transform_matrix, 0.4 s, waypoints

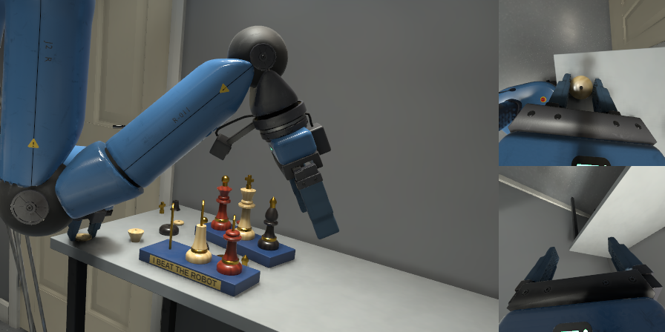R 375 -358 281, 41 -20 -89, 49 87 3, 94. L 293 368 19, -6 47 -88, 99 13 0, 42. Base. Camera -95 -835 467, 58 79 -19, 81 -57 10
right matrix: -0.768 0.490 0.413 0.375 0.448 0.871 -0.200 -0.358 -0.458 0.031 -0.889 0.281; gripper: 0.094
left matrix: -0.113 0.992 -0.059 0.293 0.875 0.127 0.468 0.368 0.471 0.001 -0.882 0.019; gripper: 0.042
base: 0.000 0.000 0.000

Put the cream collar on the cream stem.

left matrix: -0.033 0.999 -0.013 0.305 0.882 0.035 0.470 0.349 0.471 0.004 -0.882 0.071; gripper: 0.032
base: 0.000 0.000 -0.001
